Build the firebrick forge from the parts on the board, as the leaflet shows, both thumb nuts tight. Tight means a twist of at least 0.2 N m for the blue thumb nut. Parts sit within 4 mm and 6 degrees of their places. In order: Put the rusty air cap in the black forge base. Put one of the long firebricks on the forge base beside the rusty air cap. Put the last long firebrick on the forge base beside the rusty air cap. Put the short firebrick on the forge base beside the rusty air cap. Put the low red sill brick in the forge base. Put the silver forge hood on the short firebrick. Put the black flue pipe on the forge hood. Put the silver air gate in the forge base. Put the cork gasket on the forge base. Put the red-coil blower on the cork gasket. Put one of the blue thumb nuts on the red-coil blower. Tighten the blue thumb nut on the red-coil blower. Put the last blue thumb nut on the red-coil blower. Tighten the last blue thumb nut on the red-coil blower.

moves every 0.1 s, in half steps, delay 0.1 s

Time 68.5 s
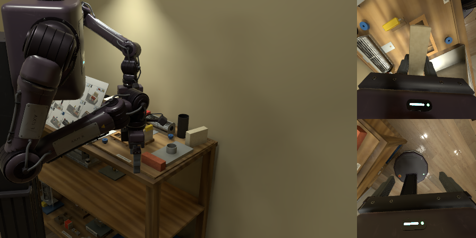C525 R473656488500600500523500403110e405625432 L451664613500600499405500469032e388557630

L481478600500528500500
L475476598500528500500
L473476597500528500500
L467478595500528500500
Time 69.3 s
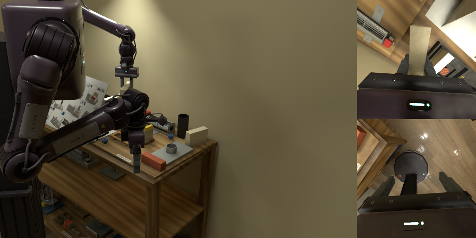C525 R473656488500600500523500403110e405625432 L439656657501600497401501512032e380552628

L433480578500528500500
L426484573500528500500
L422488568501526502500
L419494563501526502500
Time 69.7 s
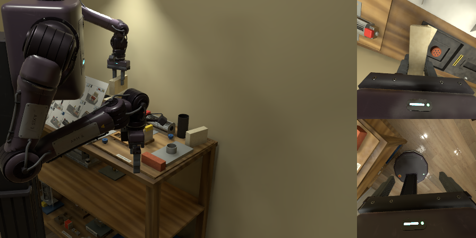C525 R473656488500600500523500403110e405625432 L424652675500600496406501534032e379551628

L415502560500526500500
L413514554500524500500
L415524545501522502500
L426540535501518502500
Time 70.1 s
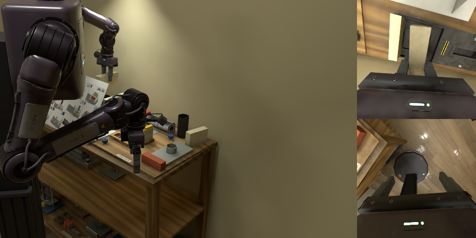C525 R473656488500600500523500403110e405625432 L408653687499600496413501549032e381552629

L441552526500514500500
L467550514502508499500
L486540502503504501500
L494528496
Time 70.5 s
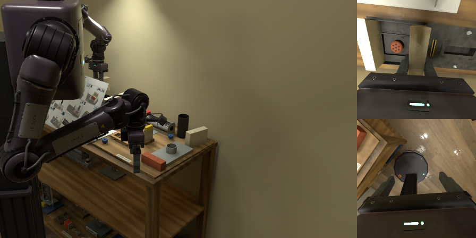C525 R473656488500600500523500403110e404625433 L393664695499600496420501560032e387559630

L498518496
L500512496
L498506496
hold
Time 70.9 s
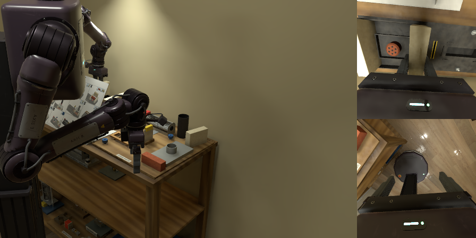C525 R473656488500600500523500403110e404625433 L393670695498600496420501561032e389562630

hold
hold
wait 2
L497494495
hold
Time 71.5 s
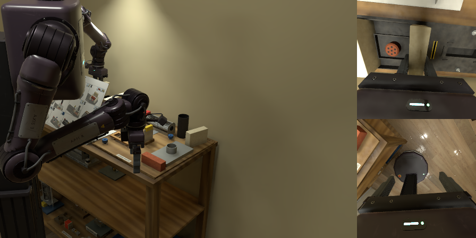C525 R473656488500600500523500403110e405625432 L393671695498600496420500560032e389562630

hold
hold
L499498494
L499502494
L498502496498500501500
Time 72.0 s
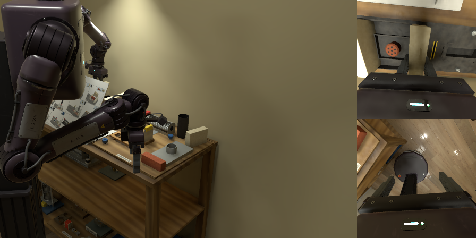C525 R473656488500600500523500403110e405625433 L393671695498600496420501560032e389562630

L498502496
L500504496
L499506494
L500506496
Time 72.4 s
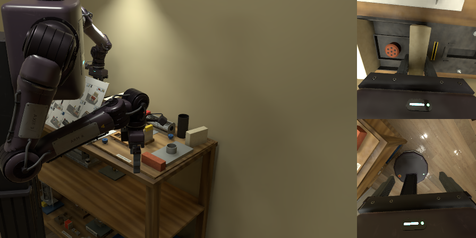C525 R473656488500600500523500403110e405625433 L393672695497600495420501561032e391564630

L499504498
L497502499502500499500
L498502496505500497500
L496500495506500495500
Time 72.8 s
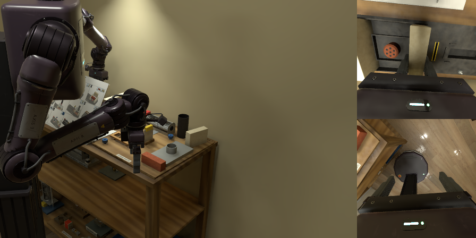C525 R473656488500600500523500403110e404625433 L393674695498600496420501561032e392566630

L493498494506500495500
L496500495
L498502496
L498504496
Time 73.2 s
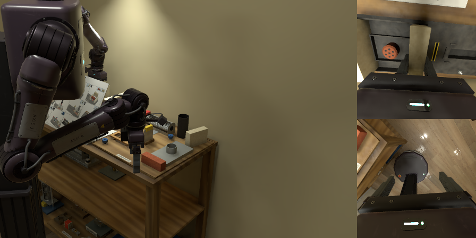C525 R472656488500600500523500403110e404625432 L393675695501600500420501561032e388562630

L498506496
L498508496
L498508496
L498506496
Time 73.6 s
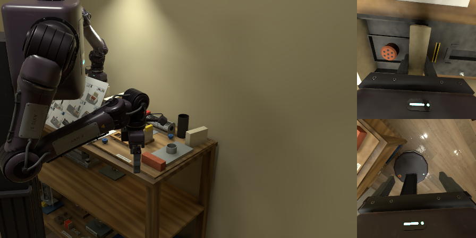C525 R473656488500600500523500403110e405625433 L393678695500600499420501560032e389564630

L497506495
L499504494
hold
L500504496
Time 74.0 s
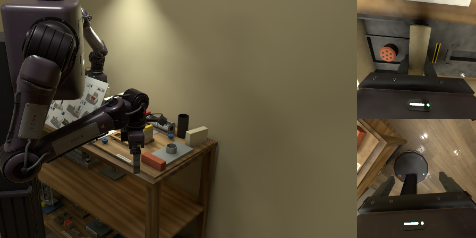C525 R473656488500600500523500403110e405625433 L393679695500600500420500560032e389565630

L499496498
hold
hold
hold
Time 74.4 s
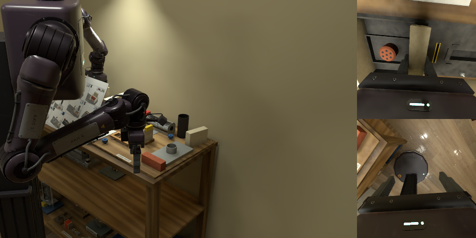C525 R473656488500600500523500403110e405625433 L393679696501600500420501561032e390565630

hold
hold
L499498494500500500514
hold
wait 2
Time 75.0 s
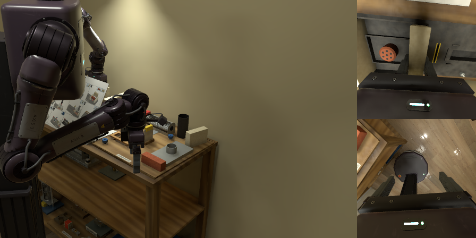C525 R473656488500600500523500403110e405625433 L393679695500600500420500560037e389565630

hold
hold
L497492495
L497482495
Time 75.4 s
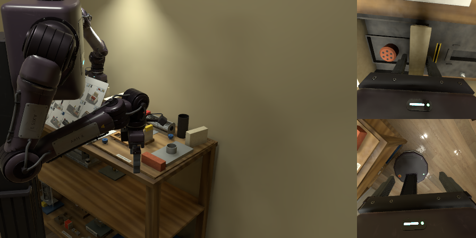C525 R473656488500600500523500403110e405625433 L393679695500600500420501561046e389565630

L500462496
L506438493
L524428480500502500506
L549434459
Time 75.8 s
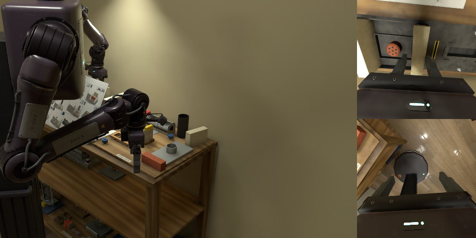C525 R473656488500600500523500403110e405625433 L394669694500600500420500561046e386558630

L570454443499504498500
L580480436
L586496433500504500500
L588502434500506500500
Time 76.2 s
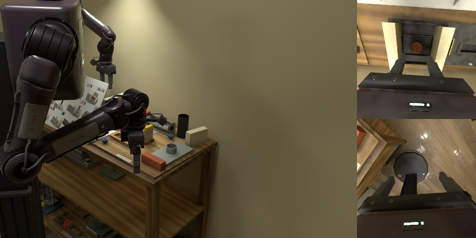C525 R472656488500600500523500403110e405625433 L410662682501600500422501563052e379549628

L586502433
L586502433500504500500
L586502435500506500500
L586502435
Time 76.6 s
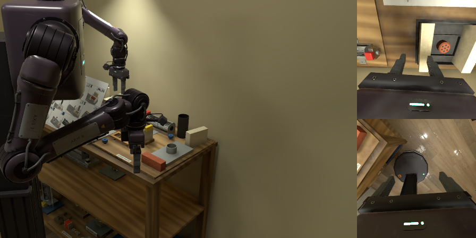C525 R473656488500600500523500403110e405625433 L430662668501600501425500566052e381550628

L586502435500504500500
L588500434500506500500
L588500434500506500500
L588502434
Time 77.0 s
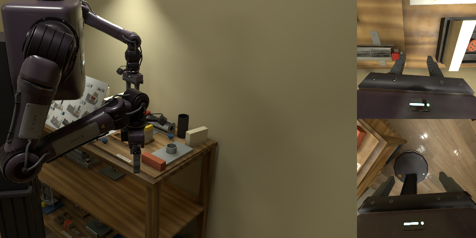C525 R473656488500600500523500403110e405625432 L450663654500600500427500569052e388557630

L586504433500504500500
L586502433499506498500
L586504433500506500500e570536494
L587502432500504500500
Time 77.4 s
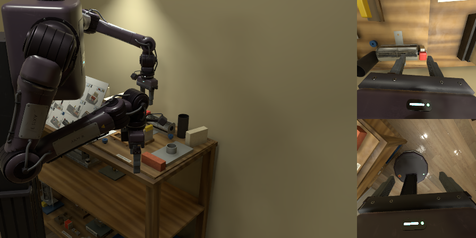C525 R473656488500600500523500403110e405625432 L469664640501600500430501571052e400566630

L587500432500504500500
L585502431500504500500
L586500433500504500500
L586502433500506500500e591510468
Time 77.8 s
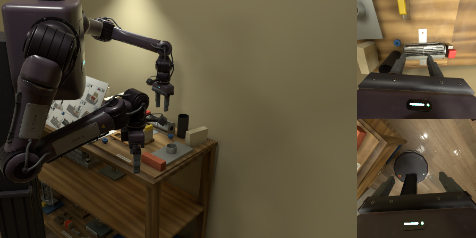C525 R473656488500600500523500403110e405625432 L489665625500600500432500573052e417574627

L586502433e596494464
L588500434502504499500e591498455
L587500432502506499500
L585502431
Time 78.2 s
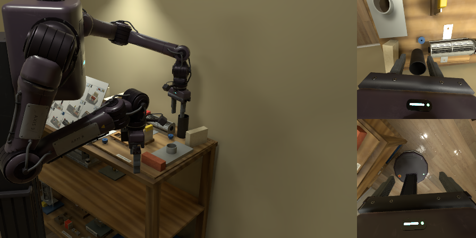C525 R473656488500600500523500403110e405625432 L509666611500600500435500576052e437575619

L577512439501504497500
L559530452
L536536470500502500500
L514532487500502500500
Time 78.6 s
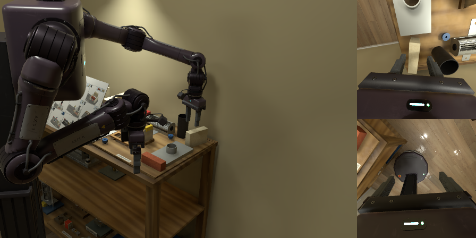C525 R473656488500600500523500403110e405626432 L525671599500600500437500578052e454577604

L501520497
L496508500
L495500498
hold
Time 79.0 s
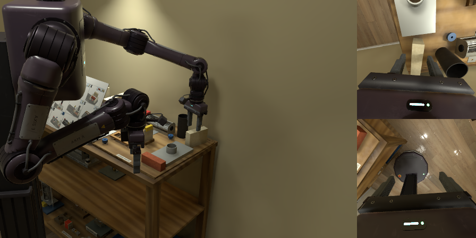C525 R472656488500600500523500403110e405625432 L526675599501600500437500578052e457579600

hold
hold
hold
L497500499
hold
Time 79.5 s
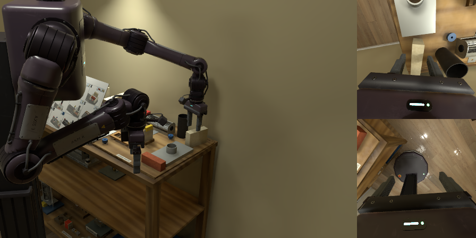C525 R473656488500600500523500403110e405626432 L526675599501600500437500578052e456579600

hold
hold
L496504497
L497512499
L496526500
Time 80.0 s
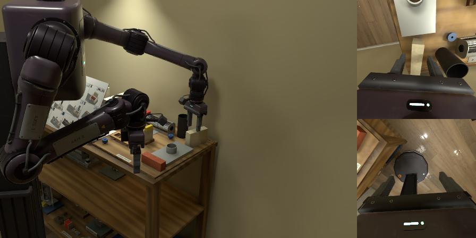C525 R473656488500600500523500403110e405626432 L526675599501600500437500578052e457580599

L496536502
L497540499
L498538496
L496528497
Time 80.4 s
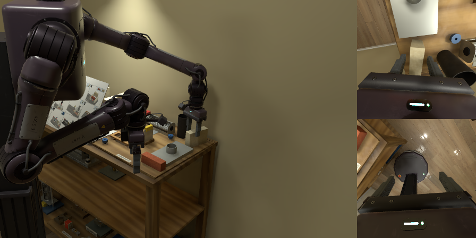C525 R473656488500600500523500403110e405626432 L526683600501600500437500578052e458583595

L497514499
L496506500
L496500497
hold
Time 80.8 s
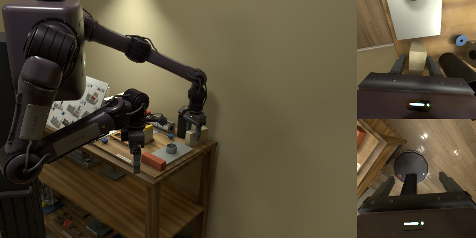C525 R473656488500600500523500403110e405626432 L526688600501600500437500578052e460585591

L496496497499500498460
L495496498500500500460
L495498498500498500460
hold
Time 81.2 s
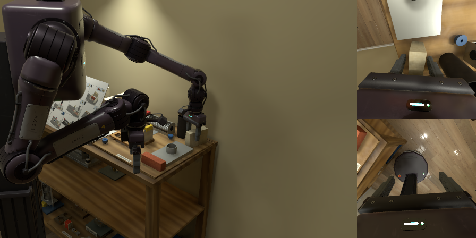C525 R473656488500600500523500403110e405626432 L526688600501600500437500578052e460585591

hold
L496496497502500499460
L496496497502500499468
hold
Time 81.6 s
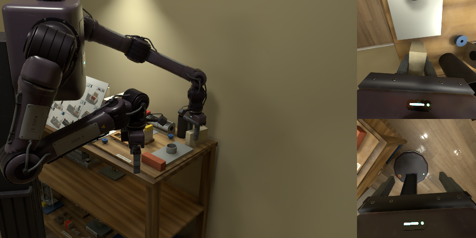C525 R473656488500600500523500403110e405626432 L526688599501600500437500578032e460585591

hold
L496486497
L495472498
L494450501500500500500
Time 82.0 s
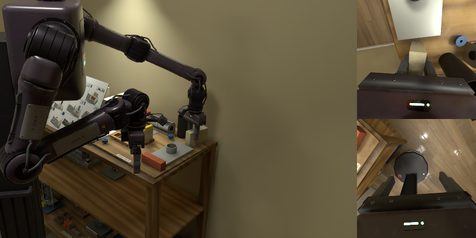C525 R473656488500600500523500403110e405626432 L526687599501600500437500578032e459585592

L490428502
L486410509500494500500
L478402515500490500500
L469402523500486500500
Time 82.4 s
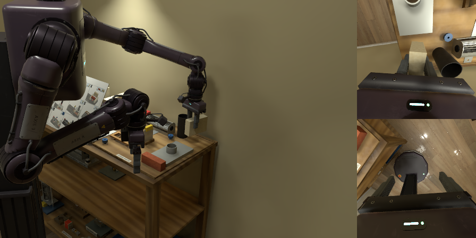C525 R473656488500600500523500403110e405625432 L524671601501600501435500576032e454579603

L459410535500480500500e459454553
L443430549500472500500e451444556
L432450557500466500500e440446555
L424472560502464499500e439454549
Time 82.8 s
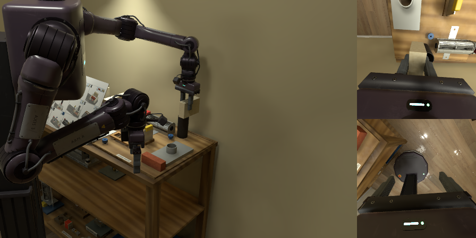C525 R473656488500600500523500403110e405625432 L514654611502600501422501563032e444569616

L425486562502464499500e439460540
L427494561500464500500e438476532
L426496559502464499500
L424496558502466499500
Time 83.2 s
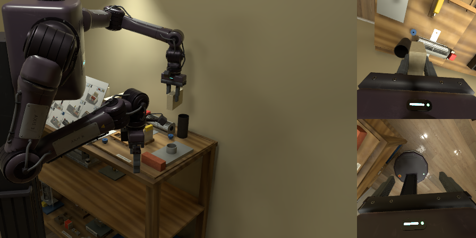C525 R473656488500600500523500403110e405625432 L498651625502600502408501539032e428560626

L424496560502466499500
L427496561502464499500
L428496563503464501500
L428496563503464501500
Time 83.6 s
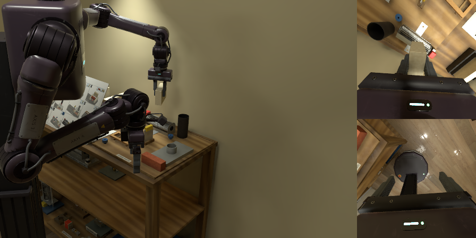C525 R472656488500600500523500403110e405625432 L481651639502600503401501512032e412559630

L427498561502464499500
L427498561502464499500
L425496562503464501500
L424496560503464501500
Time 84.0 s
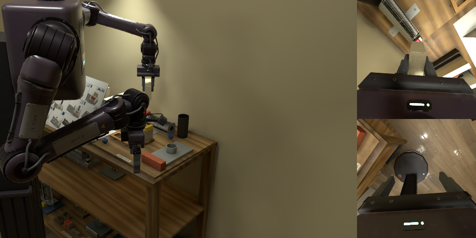C525 R473656488500600500523500403110e405625432 L465651653500600505401501484032e399558631

L426496559503466501500
L427496561503466501500
L427496561503464501500
L427496561503464501500
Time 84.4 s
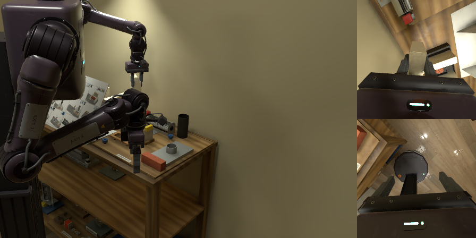C525 R472656488500600500523500403110e405625432 L449651668498600506409501458032e390557630

L426496559503464501500
L426496559503464501500
L426498559502464499500
L433500554500468500500
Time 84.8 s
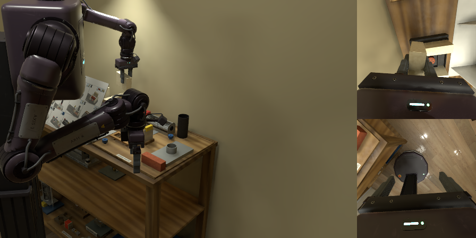C525 R473656488500600500523500403110e405625432 L433651682496600506424501435032e386556630

L440502546501472502500
L454508535504480503500
L469514523503486501500
L485516509
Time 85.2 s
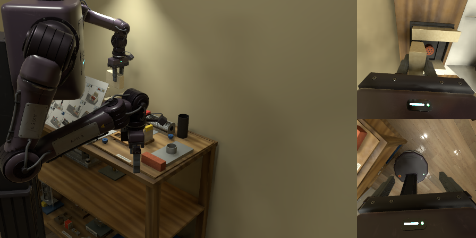C525 R473656488500600500523500403110e405625432 L421654692495600505438501422032e387556630

L493516499
L500512496
L498506496
hold
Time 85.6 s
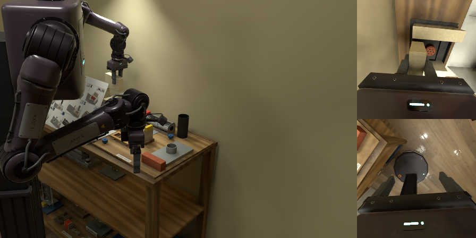C525 R473656488500600500523500403110e404625432 L420657693495600505439501420032e389557630

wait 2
L500498496
L500502496498498501500
L500506496
L498508496
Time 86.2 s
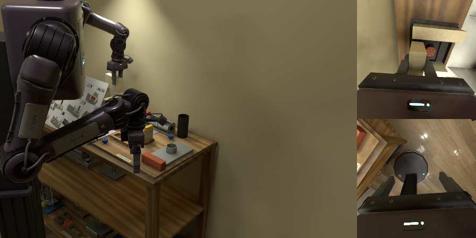C525 R472656488500600500523500403110e404625432 L420658693494600505440500420032e390558630

L499506494
L501504493
L501502493499500498500
L498500496497500495500
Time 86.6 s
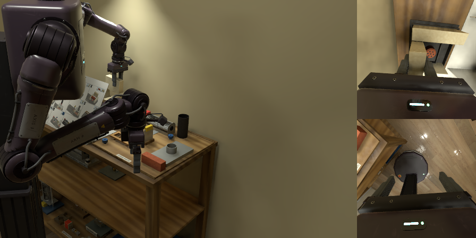C525 R473656488500600500523500403110e404625432 L421661692494600504440500420032e391559630

L496498500497500493500
L496500500496500495500
L496502497496500497500
L498502496
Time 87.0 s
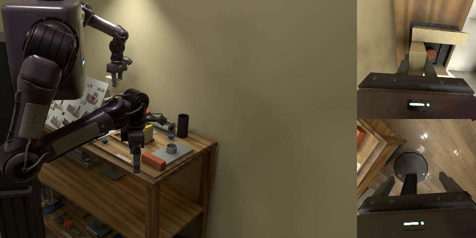C525 R472656488500600500523500403110e404625432 L420661692498600501440500420032e392559631

L496504497499500498500
L498506496
L498506496
L496506497
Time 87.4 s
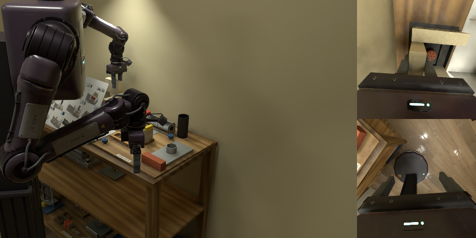C525 R473656488500600500523500403110e404625432 L420663692500600500440500420032e393560631

L496508497
L498508496
L500508496
L498506496
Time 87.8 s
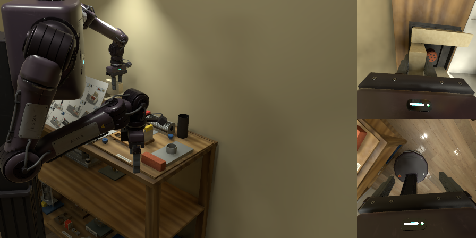C525 R473656488500600500523500403110e404625432 L420666693500600500440500420032e394561631

L496506497
L496506497
L498508496
L500508496
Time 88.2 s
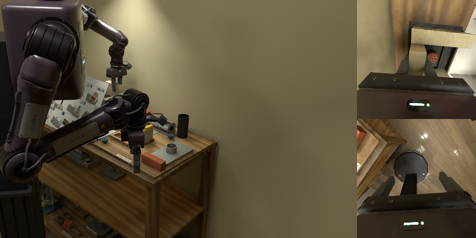C525 R473656488500600500523500403110e404625432 L420668693500600500440500420032e395562631

L500508496
L498506496
L496506497
L496506497
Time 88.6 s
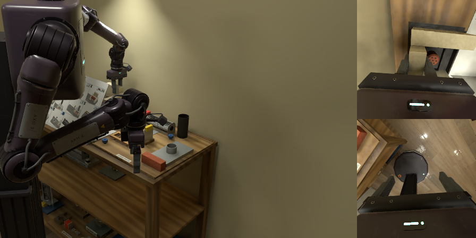C525 R473656488500600500523500403110e404625432 L420671692500600500440500420032e396563631

L498508496
L498508496
L498506496
L499504498
